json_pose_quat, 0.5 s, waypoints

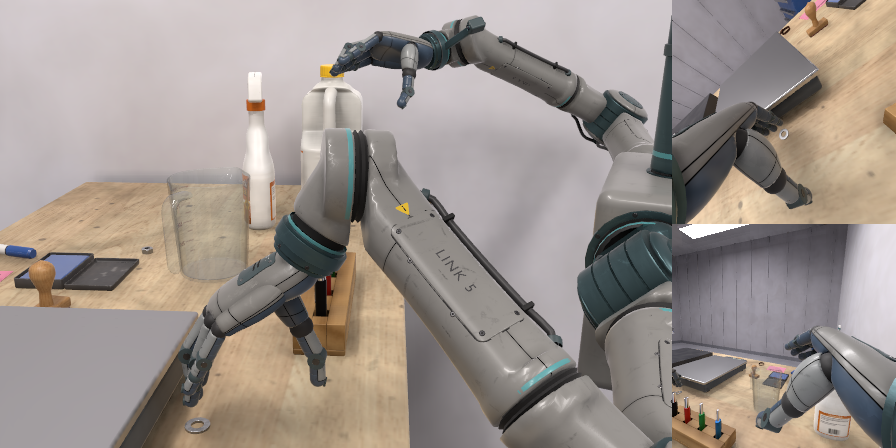R 493 -99 269, 9 79 -60, 80 30 52, 93, tips 15 -10 122, 21 103 119, 4 105 123, -13 105 119, -28 101 98. L 389 422 46, -5 -4 -100, -90 -44 6, 93, tips 15 10 122, 21 -103 119, 4 -105 123, -13 -106 119, -28 -102 98. Camera 71 908 381, 41 -86 -30, -90 -43 0
{"right": {"position": [0.493, -0.099, 0.269], "rotation": [0.162, -0.421, -0.790, -0.415], "gripper": 0.093, "thumb": [0.015, -0.010, 0.122], "index": [0.021, 0.103, 0.119], "middle": [0.004, 0.105, 0.123], "ring": [-0.013, 0.105, 0.119], "little": [-0.028, 0.101, 0.098]}, "left": {"position": [0.389, 0.422, 0.046], "rotation": [0.029, 0.848, -0.529, -0.014], "gripper": 0.093, "thumb": [0.015, 0.010, 0.122], "index": [0.021, -0.103, 0.119], "middle": [0.004, -0.105, 0.123], "ring": [-0.013, -0.106, 0.119], "little": [-0.028, -0.102, 0.098]}}

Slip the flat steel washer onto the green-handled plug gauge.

{"left": {"position": [0.389, 0.422, 0.034]}}
